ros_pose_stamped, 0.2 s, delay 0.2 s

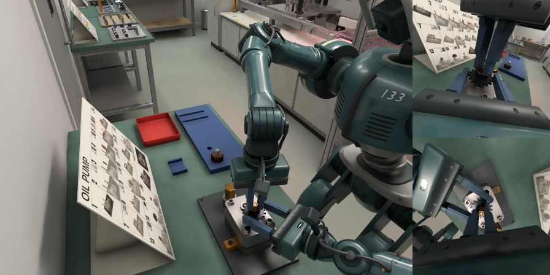R 469 78 142, 0 1 -100, 96 -27 0, 14. L 466 81 116, 45 -89 -13, -89 -45 -1, 54. Base. Camera 725 447 631, -29 -76 -57, -93 37 -2
right_pose: {position: {x: 0.4686, y: 0.0778, z: 0.1422}, orientation: {x: -0.797, y: -0.604, z: -0.004, w: 0.002}}
right_gripper: {position: 0.0139}
left_pose: {position: {x: 0.4662, y: 0.0811, z: 0.1165}, orientation: {x: 0.639, y: -0.397, z: 0.562, w: 0.344}}
left_gripper: {position: 0.0540}
base: {forward: 0.0000, left: 0.0000, turn_left: 0.000}

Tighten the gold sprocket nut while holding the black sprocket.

right_pose: {position: {x: 0.4686, y: 0.0778, z: 0.1432}, orientation: {x: -0.799, y: -0.602, z: -0.003, w: 0.002}}
right_gripper: {position: 0.0238}
left_pose: {position: {x: 0.4669, y: 0.0800, z: 0.1165}, orientation: {x: 0.642, y: -0.394, z: 0.563, w: 0.341}}
left_gripper: {position: 0.0750}
base: {forward: 0.0001, left: 0.0001, turn_left: 0.000}
